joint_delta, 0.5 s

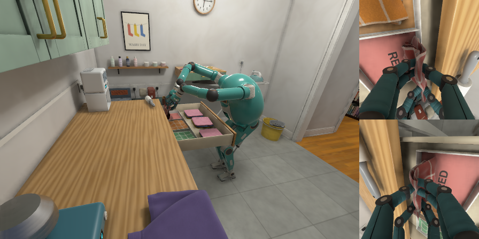R joints 133 58 -110 95 -99 45 66, 663 -113 878, 51 15 -84, -84 -9 -53, 0, tips 0 -16 145, 12 1 147, -12 2 146. L joints 113 36 -76 79 -115 67 65, 669 -41 869, 50 -19 -84, 84 -10 53, 0, tips 0 10 147, 12 -8 148, -12 -7 147. Torso joints 374. Base. Camera 944 1298 1433, -24 -86 -44, -97 26 3

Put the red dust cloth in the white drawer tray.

R493515487562436491577500t500519491i500486493m500488494 L482513491560470506551499t500477487i500519491m500518492
